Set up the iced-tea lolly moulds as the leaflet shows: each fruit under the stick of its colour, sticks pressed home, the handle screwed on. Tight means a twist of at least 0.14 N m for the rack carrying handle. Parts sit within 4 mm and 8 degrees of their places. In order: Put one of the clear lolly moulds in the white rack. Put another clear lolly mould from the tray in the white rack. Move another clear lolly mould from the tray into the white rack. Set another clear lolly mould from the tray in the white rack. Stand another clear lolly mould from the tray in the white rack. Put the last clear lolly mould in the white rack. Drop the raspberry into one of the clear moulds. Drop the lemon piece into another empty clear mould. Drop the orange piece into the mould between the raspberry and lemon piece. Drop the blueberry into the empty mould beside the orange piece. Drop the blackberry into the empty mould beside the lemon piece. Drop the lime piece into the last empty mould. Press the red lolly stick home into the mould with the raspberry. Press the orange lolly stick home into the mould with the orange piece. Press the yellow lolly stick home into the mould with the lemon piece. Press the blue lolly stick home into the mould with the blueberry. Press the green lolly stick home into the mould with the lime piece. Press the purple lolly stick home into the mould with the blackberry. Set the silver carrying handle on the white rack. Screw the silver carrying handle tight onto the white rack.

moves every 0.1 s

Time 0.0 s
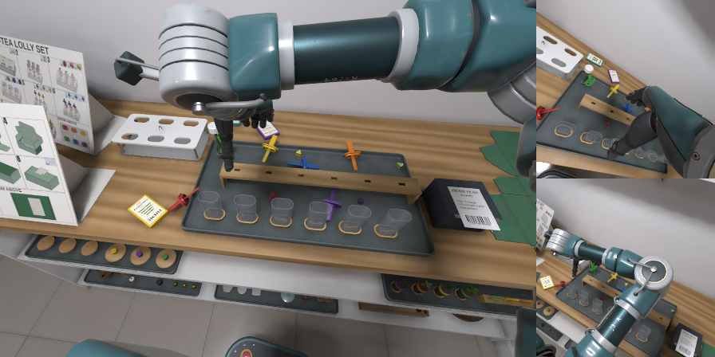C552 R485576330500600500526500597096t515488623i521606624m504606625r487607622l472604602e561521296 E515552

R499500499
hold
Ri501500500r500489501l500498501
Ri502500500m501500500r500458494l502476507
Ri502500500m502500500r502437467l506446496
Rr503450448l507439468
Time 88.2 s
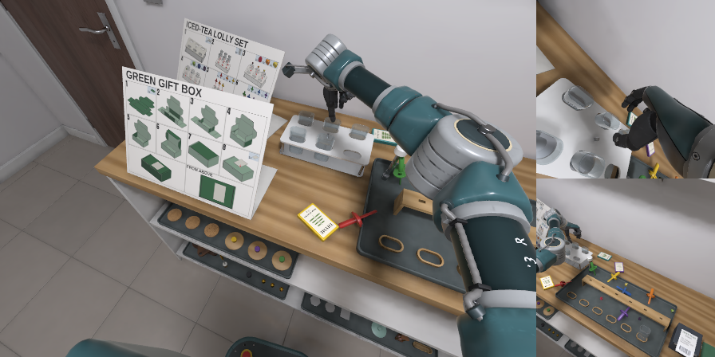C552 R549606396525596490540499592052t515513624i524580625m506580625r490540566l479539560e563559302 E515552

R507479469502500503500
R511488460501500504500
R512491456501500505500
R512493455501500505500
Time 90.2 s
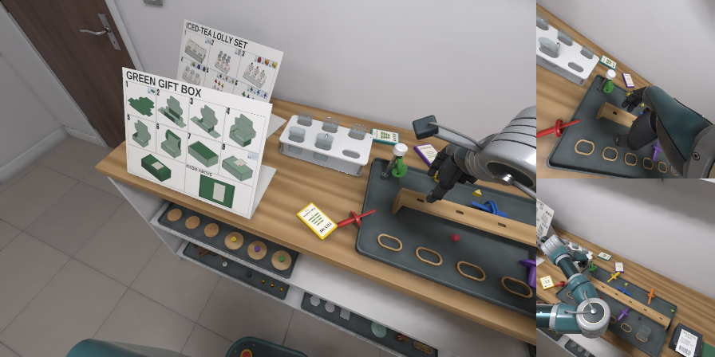C552 R581594317501600500552499585052t515513624i524580625m506580625r490540566l479539560e621557234 E515552

hold
hold
hold
hold
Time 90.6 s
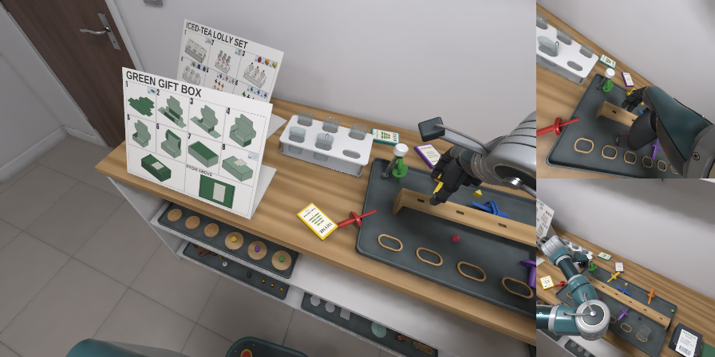C552 R581594316500600500553500585052t515513624i524580625m506580625r490540566l479539560e621557232 E515552

B500496502
B500489504
R500500499 B500480508
B501472510
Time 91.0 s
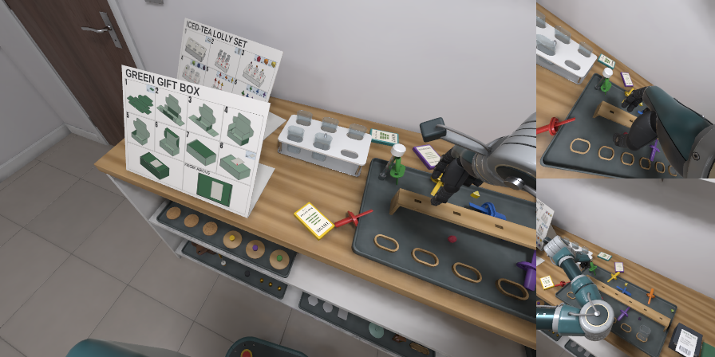C552 R582594316501600500553500585052t515513624i524580625m506580625r490540566l479539560e621557231 E515552

B501465513
B501459516
B501455518
B501452519
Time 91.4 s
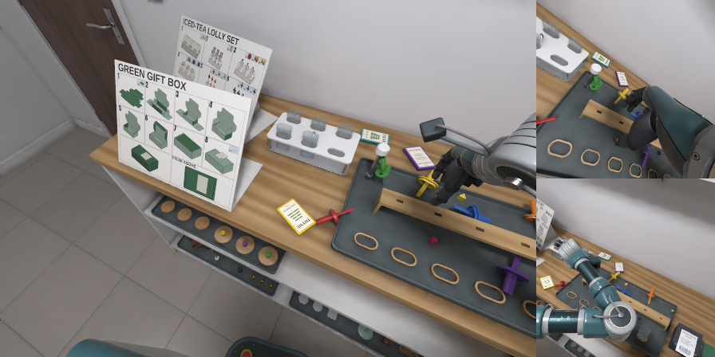C552 R582594316500600500553500585052t515513624i524580625m506580625r490540566l479539560e619557231 E515552

B501451519
B501451519
B502452518
B501455517
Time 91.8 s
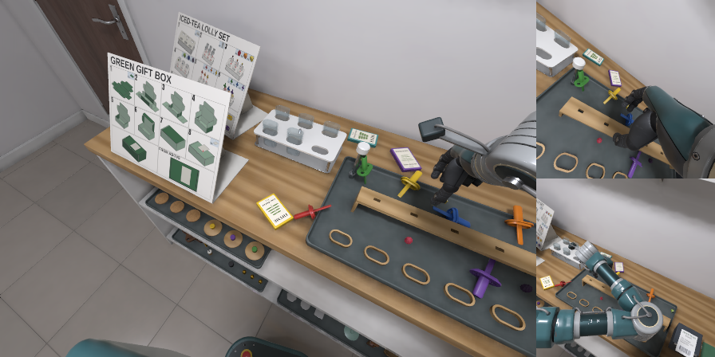C552 R581594317500600500553500585052t515513624i524580625m506580625r490540566l479539560e619557232 E515552

B501459516
B501465514
B501471512
B500478509
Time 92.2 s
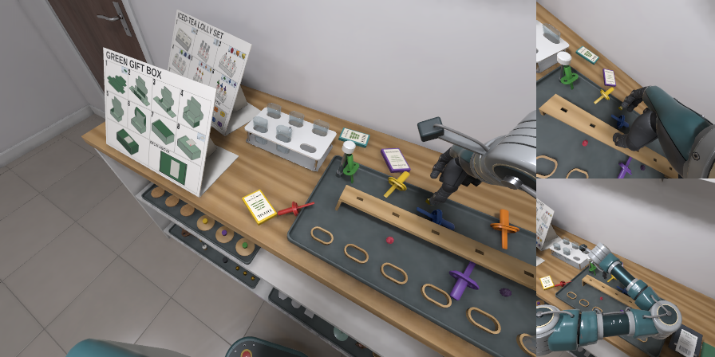C552 R581594317500600500553500585052t515513624i524580625m506580625r490540566l479539560e620557232 E515552

B500486506
hold
hold
hold
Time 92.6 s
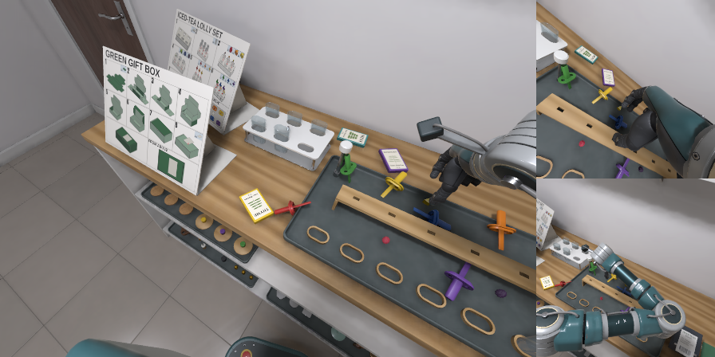C552 R581594317500600500553500585052t515513624i524580625m506580625r490540566l479539560e621557232 E515552

B500499500 E492500
E468501
E434502
E404502
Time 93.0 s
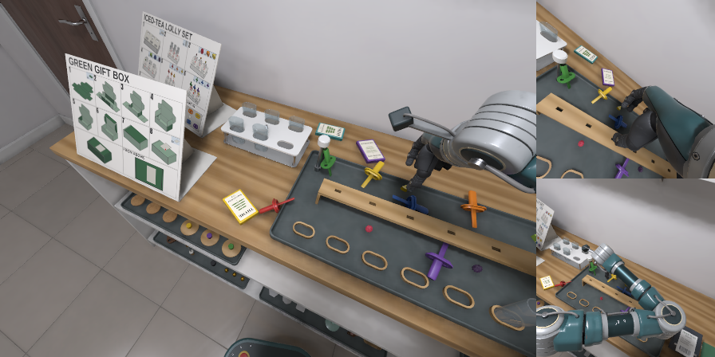C552 R567594328500600500539500592052t515513624i524580625m506580625r490540566l479539560e619557251 E506552

E389502
E394502
E419502
hold
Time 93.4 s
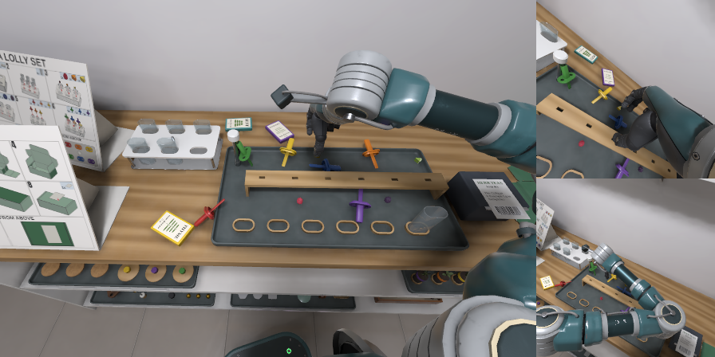C553 R521594348500600500498500600052t515513624i524580625m506580625r490540566l479539560e601557298 E482553

hold
hold
hold
hold
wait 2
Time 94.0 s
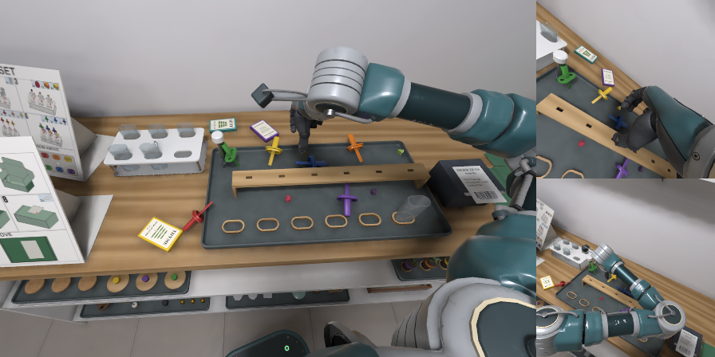C553 R516593349500600500494500600052t515513624i524580625m506580625r490540566l479539560e598557303 E479553

R508500494t500499500i500501500m500502500
R518501489
R529502483
R535503479i500501500
